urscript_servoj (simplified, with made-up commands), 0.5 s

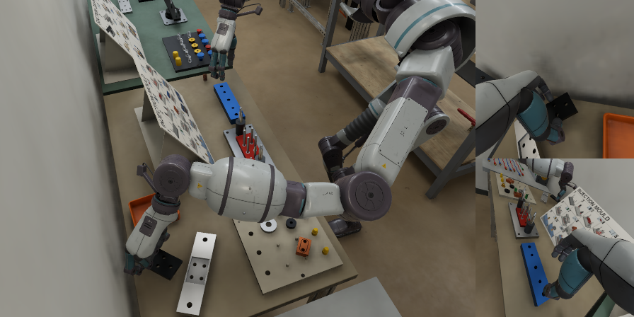R joints 108 60 -79 126 80 -59 12, 612 -123 140, 1 -1 -100, 58 82 0, 71, tips 21 12 153, 34 103 155, 9 104 155. L joints 85 45 -44 73 27 -86 65, 905 529 51, 2 1 -100, -61 -79 -2, 29, tips 24 -24 138, 25 -91 138, 9 -56 78. Torso joints 427. Base. Camera 756 941 885, -12 -64 -76, -98 18 0
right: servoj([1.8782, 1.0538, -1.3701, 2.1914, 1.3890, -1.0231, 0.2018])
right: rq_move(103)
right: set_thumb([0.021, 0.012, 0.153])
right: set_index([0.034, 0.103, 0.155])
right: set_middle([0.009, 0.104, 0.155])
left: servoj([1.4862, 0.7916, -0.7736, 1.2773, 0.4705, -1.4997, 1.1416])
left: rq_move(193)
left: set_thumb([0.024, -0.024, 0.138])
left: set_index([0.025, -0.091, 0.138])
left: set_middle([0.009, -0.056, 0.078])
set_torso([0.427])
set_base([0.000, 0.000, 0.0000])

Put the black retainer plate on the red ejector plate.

right: servoj([1.8758, 1.0536, -1.3717, 2.1909, 1.3870, -1.0214, 0.2018])
right: rq_move(102)
right: set_thumb([0.022, 0.012, 0.153])
left: servoj([1.4460, 0.8837, -0.7379, 1.5901, 0.5749, -1.6346, 1.1350])
left: rq_move(226)
left: set_thumb([0.025, -0.047, 0.130])
left: set_index([0.028, -0.071, 0.130])
set_torso([0.428])
set_base([0.000, 0.000, 0.0003])
